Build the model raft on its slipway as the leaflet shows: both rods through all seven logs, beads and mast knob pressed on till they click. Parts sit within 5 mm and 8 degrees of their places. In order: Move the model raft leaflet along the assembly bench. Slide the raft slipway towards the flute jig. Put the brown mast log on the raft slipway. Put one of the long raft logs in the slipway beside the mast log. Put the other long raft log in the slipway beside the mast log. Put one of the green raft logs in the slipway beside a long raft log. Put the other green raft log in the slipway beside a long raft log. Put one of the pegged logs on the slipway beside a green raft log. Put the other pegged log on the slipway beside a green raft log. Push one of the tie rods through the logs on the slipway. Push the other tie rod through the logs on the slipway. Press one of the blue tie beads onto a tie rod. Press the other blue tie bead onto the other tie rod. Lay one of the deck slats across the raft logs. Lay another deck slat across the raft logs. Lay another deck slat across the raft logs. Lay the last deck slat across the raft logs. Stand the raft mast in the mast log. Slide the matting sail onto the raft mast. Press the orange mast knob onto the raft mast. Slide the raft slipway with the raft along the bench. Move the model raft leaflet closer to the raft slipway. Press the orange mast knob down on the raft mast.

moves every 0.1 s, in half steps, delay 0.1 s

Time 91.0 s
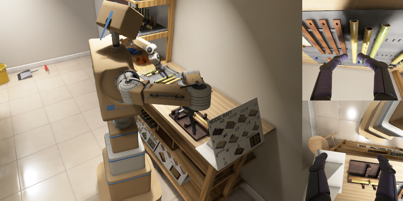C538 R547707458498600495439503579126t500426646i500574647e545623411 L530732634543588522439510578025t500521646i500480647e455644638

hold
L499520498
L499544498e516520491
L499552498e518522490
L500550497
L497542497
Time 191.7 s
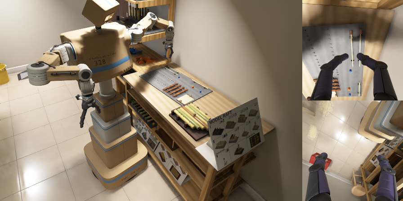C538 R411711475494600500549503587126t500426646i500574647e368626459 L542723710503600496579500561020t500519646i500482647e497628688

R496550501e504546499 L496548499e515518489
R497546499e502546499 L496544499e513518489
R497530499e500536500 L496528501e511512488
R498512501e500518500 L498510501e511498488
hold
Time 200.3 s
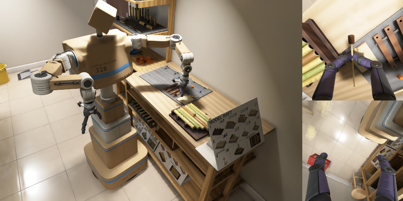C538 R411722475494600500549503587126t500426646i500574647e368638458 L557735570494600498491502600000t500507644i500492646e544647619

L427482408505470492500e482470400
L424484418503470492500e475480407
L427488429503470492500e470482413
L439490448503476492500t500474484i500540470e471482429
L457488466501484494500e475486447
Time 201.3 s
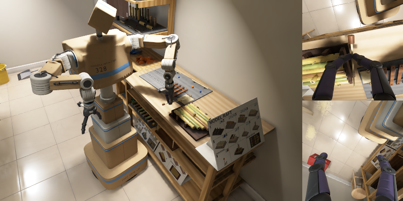C538 R411722475494600500549503587126t500426646i500574647e368638458 L532731542505600502458500591000t500507644i500493645e535637588

B502494502
B505482505
B508470509
B512459513
B515451515
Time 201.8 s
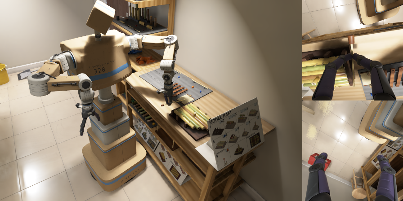C538 R407722467494600500548503588126t500426646i500574647e363638447 L528731536504600503456500590000t500507644i500493645e528637580

R498498500 B517444517
B519439519
B518439519
B518439518
B517445516
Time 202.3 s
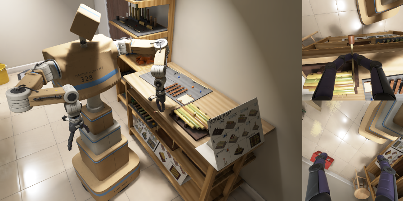C538 R398722440494600500542503591126t500426646i500574647e355638416 L513731517504600503450500587000t500507644i500493645e510637561

B514453514
B511462511
B508474508
B504487504
hold
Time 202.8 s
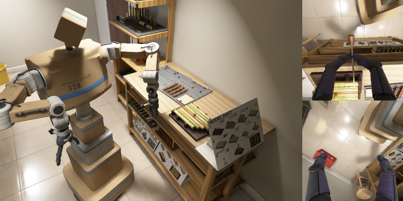C538 R392722421495600500538502593126t500426646i500574647e352638399 L504731503504600503446500584000t500507644i500493645e501637549

hold
hold
hold
hold
hold
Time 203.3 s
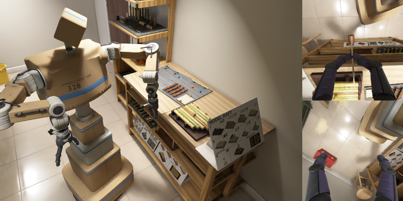C538 R392722421494600499538503593126t500426646i500574647e351638399 L504731503504600503446500584000t500507644i500493645e501637549

Li500540469
hold
hold
L501514504
L503532507
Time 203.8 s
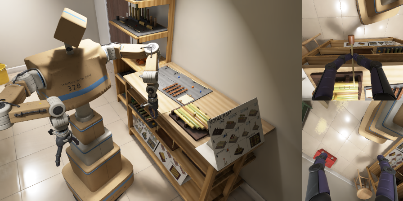C538 R392722421494600499538503593126t500426646i500574647e351638399 L504731503504600503446500584000t500507644i500493645e501638549

L506546510
L506550508498502500500
L504544509
L505532507
L501516504
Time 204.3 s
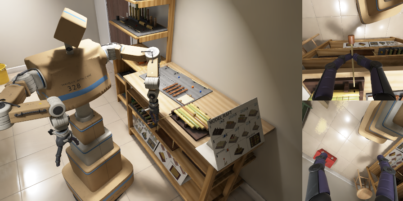C538 R392722421494600499538503593126t500426646i500574647e351638399 L506742504504600503447500585000t500507645i500493645e502645549

L500504502498500498500
hold
hold
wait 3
L499496504
hold
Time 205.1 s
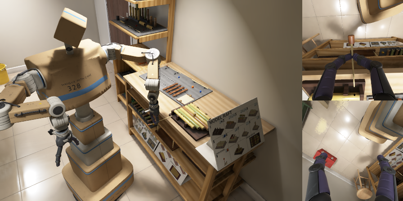C538 R392722421494600499538503593126t500426646i500574647e351638399 L506745505505600502447501585000t500507644i500493645e502646549

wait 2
L500496502
L503494503
L507490506
L506490508
L506490508
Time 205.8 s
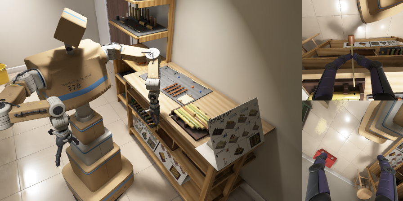C538 R392722421494600499538503593126t500426646i500574647e351638399 L507744505505600502447501585000t500507644i500493645e502646550

L507490506
L507492506
L506492508
L506492508
L507492506
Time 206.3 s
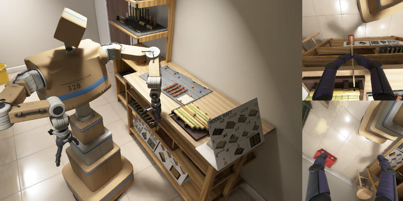C538 R392722421494600499538503593126t500426646i500574647e351638399 L509742507505600502447501585000t500507644i500493645e503645551

L509494506
L506494508
L506496508
L505496507
L505498505
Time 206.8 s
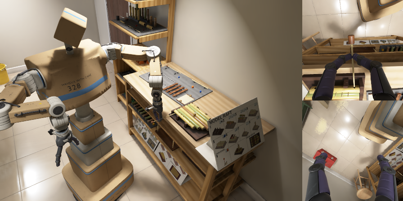C538 R392722421494600499538503593126t500426646i500574647e351638399 L512741508505600502447501585000t500507644i500493645e503644553

L503498505
L503498505
L503496505
L503496505
L503496505
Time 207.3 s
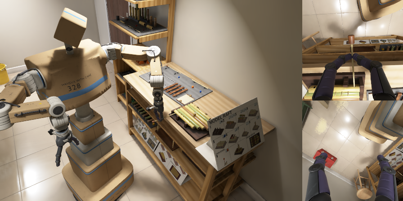C538 R392722421494600499538503593126t500426646i500574647e351638399 L513741509505600502447501585000t500507645i500493645e503644554

Lt500475485i500541468
hold
L498498502
hold
L503500505502500498500
L510504510503500497500
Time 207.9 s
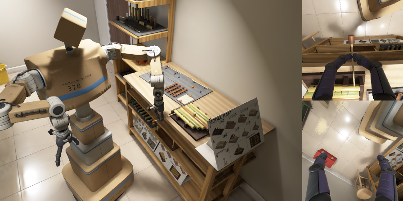C538 R392722421494600499538503593126t500426646i500574647e351638399 L514742510505600503447500585000t500507645i500493645e503644554

L517506514503500495500
L521502517503500497500e499498496
L521500517e500496498
L520498519
L520498519
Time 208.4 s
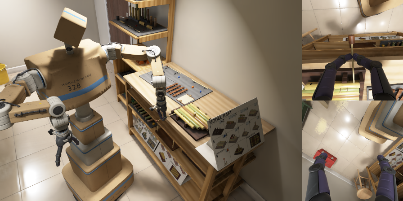C538 R392722421494600499538503593126t500426646i500574647e351638399 L519743513507600505447500585000t500507645i500493645e503644554

L523496518
L523496518
L523496518500500498500
L521498517
L523498518
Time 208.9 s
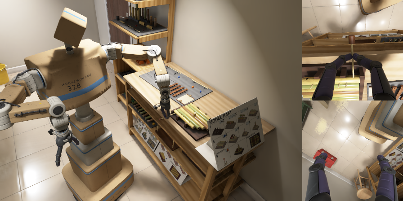C538 R392722421494600499538503593126t500426646i500574647e351638399 L527743518508600505447500585000t500507645i500493645e504644557

L522498519
L521496517
L521496517
L523496518
L523498518
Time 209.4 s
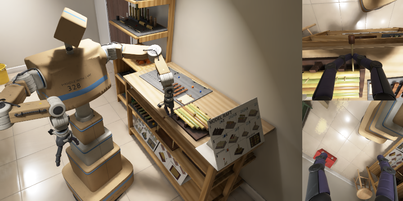C538 R392722421494600499538503593126t500426646i500574647e351638399 L532743522508600505447500585000t500507645i500493645e504645559

L521498515
L521496515
L521496515
L515498514
hold
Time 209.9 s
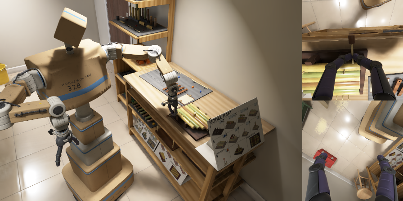C538 R392722421494600499538503593126t500426646i500574647e351638399 L539743525508600505447500585000t500507645i500493645e505645560

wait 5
L496496501
hold
hold
Lt500480489i500533478
Lt500493497i500513494
Lt500501500i500499500
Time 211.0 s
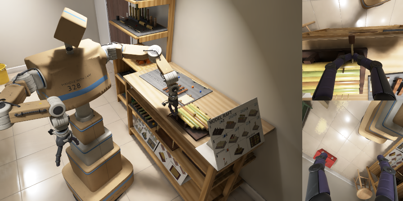C538 R392722421494600499538503593126t500426646i500574647e351638399 L539743526508600505447500585000t500507645i500493646e505646560

Lt500502500i500498500
hold
hold
hold
hold
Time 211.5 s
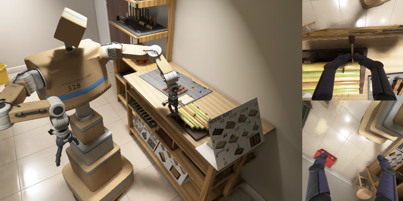C538 R392722421494600499538503593126t500426646i500574647e351638399 L539743526508600505447500585003t500510645i500490646e505646560

L496496499t500499499
L493486496i500501499
L487476493
L476476486
L464484479i500502500
L453492471
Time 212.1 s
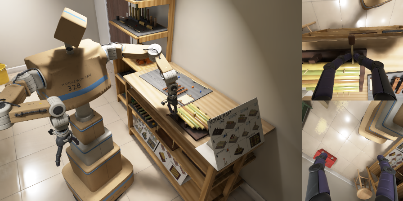C538 R392722421494600499538503593126t500426646i500574647e351638399 L536740524508600505447500585003t500510644i500490645e505643560

L446498467t500501501i500499501
L455508473t500502501i500497501
L469514483
L490514498t500502501
L508510508
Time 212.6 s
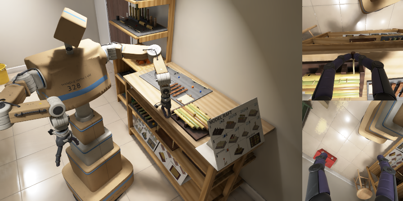C538 R392722421494600499538503593126t500426646i500574647e352638399 L526741517508600505447500585005t500511645i500489646e504644557

L519506515
L523500518
L522498519
L523496518
L521496517
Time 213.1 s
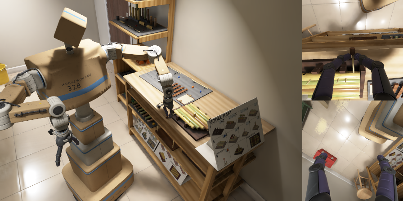C538 R392722421494600499538503593126t500426646i500574647e351638399 L531743520508600505447500585007t500512646i500488646e504646559

L523496518
L523498518500500500500
L519498515
L510496510
L503496505
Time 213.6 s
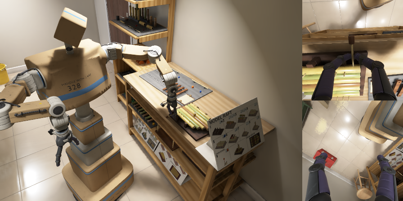C538 R392722421494600499538503593126t500426646i500574647e351638399 L537743524507600505447500585007t500512646i500488646e505646560

hold
hold
L494486501t500501500i500499500
L492474498
L487474495
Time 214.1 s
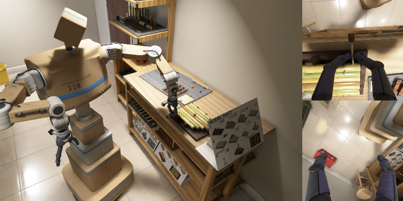C538 R392722421494600499538503593126t500426646i500574647e351638399 L538741525508600505447500585008t500513646i500488646e505645560

L480480489
L465488482
L455494473
L449498470
L449500470
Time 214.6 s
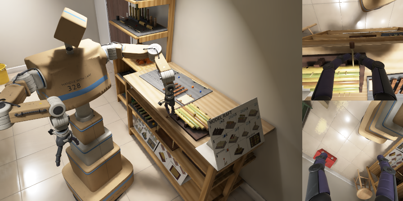C538 R392722421494600499538503593126t500426646i500574647e351638399 L530738520508600505447500585009t500513646i500488646e504644559

L456500476
L465498482
L480496489
hold
L498498502
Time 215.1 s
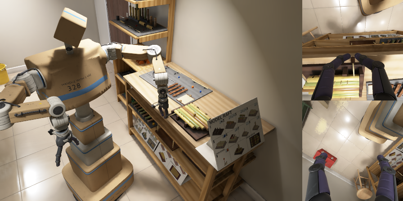C538 R392722421494600499538503593126t500426646i500574647e352638399 L522739514508600505447500585009t500513646i500488646e504644557

hold
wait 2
Lt500495500i500505500
hold
Lt500495500
Lt500495500i500505500
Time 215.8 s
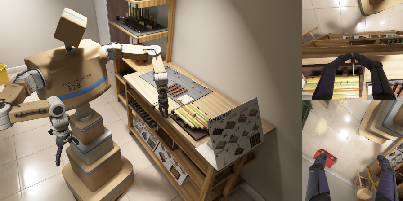C538 R392722421494600499538503593126t500426646i500574647e351638399 L522739514508600505447500585001t500509646i500491647e504644557

L498500502t500497499i500504498
L498504502t500488494i500518491
L498508502t500477487i500533479
L498508502t500471481i500541469
L498508502t500472481
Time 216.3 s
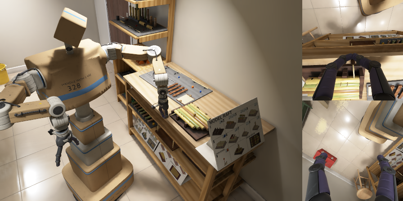C538 R392722421494600499538503593126t500426646i500574647e351638399 L522740514508600505447500585000t500505645i500495645e504645557

L499508504
L503506505e500502492
L507502506e497500495
L507498506e496500499
L506500510e500504500
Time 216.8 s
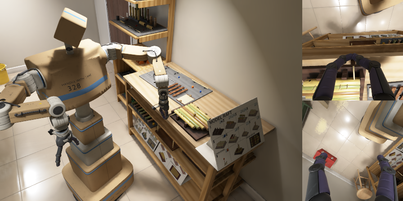C538 R392722421494600499538503593126t500426646i500574647e351638399 L523743515508600505447500585000t500504645i500495645e504646556

L508500508e498504498
L508498508e501502496
L508496508e500502498
L508498508t500473482i500539470e501502496
L496498501t500474483i500538472
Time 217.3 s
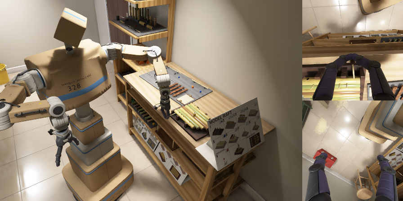C538 R392722421494600499538503593126t500426646i500574647e351638399 L525743517507600505447500585000t500504645i500495645e504646557

L494498501500500500500t500473482i500540470
hold
hold
hold
hold
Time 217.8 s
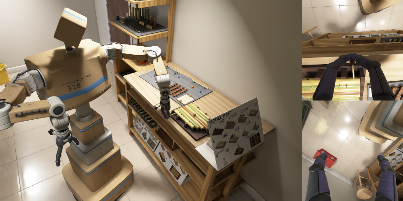C538 R392722421494600499538503593126t500426646i500574647e352638399 L525743517507600505447500585000t500504645i500495645e504646557

hold
hold
L494484499i500539470
L491470496t500481489i500530481
L490456498t500496497i500510495
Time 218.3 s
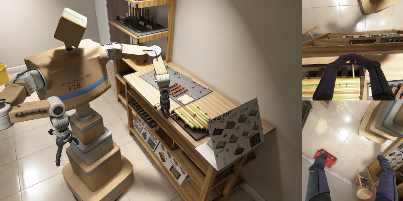C538 R392722421494600499538503593126t500426646i500574647e351638399 L524741516507600505447500585000t500504645i500495645e504645557

L495444503t500505501i500497501
L505430515t500505501i500495501
L517424533500500502500e499454531
L533448563497500503500e499458547
L546478586497498505500i500499500
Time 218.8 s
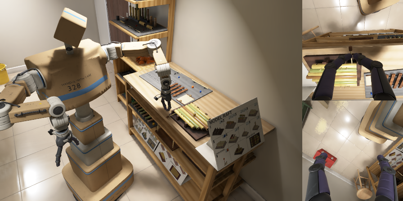C538 R392722421494600500538503593126t500426646i500574647e351638399 L528725523507600504447500585003t500510646i500490647e504634566

L551492598497498505500
L553496600
L553498600499500504500
L550498596499500504500
L547496591497498503500
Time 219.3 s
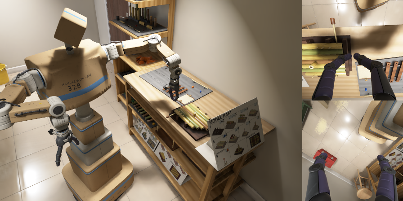C538 R392722421494600499538503593126t500426646i500574647e351638399 L541724546502600501447500585003t500510646i500490646e504635580

L541496579
L531496561500500502500
L521496544
L510496521
hold
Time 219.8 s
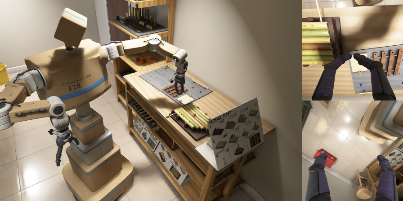C538 R392722421494600499538503593126t500426646i500574647e351638399 L551724563499600499446500584003t500510646i500490646e504637585

hold
hold
hold
hold
B505502500
B512506500
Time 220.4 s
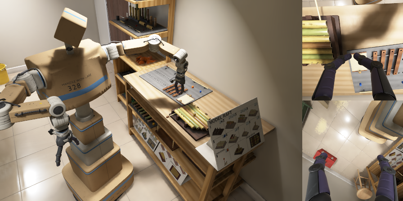C538 R392722421494600499538503593126t500426646i500574647e351638399 L551724563500600500446500584003t500510646i500490646e504637585

B521511499
L502500500 B528515499
B533518500
B537519499
B540520499
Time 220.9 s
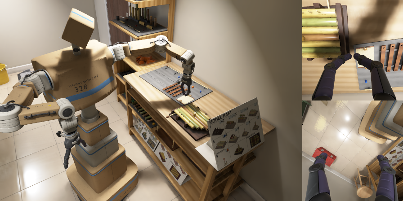C538 R407722417494600500538503592126t500426646i500574647e369638394 L566724559500600500446500584003t500510646i500490646e522637580

B540521499
B538520499
B533517499
B527514500
B519510500
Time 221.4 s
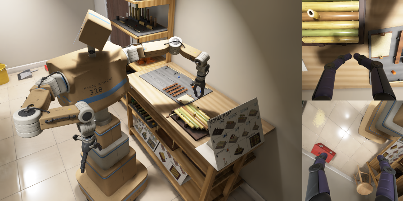C538 R427722412494600499538503592126t500426646i500574647e385638390 L586724553500600500447500585003t500510646i500490646e539637575

B510505500
hold
hold
hold
hold
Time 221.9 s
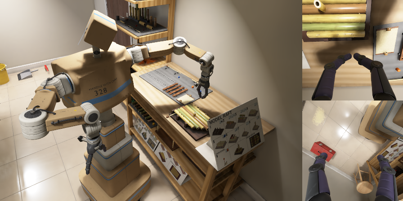C538 R431722410495600499538503592126t500426646i500574647e391638388 L591724551500600500447500585003t500510646i500490646e544637574

hold
hold
hold
L494516501
L496540499
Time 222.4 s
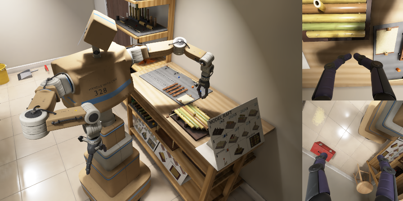C538 R432722410494600499538503592126t500426646i500574647e391638388 L592724551500600500447500585003t500510646i500490646e545637573

L496558499
L496564499
L496556499e503544488
L496540499e500540490
L496518501
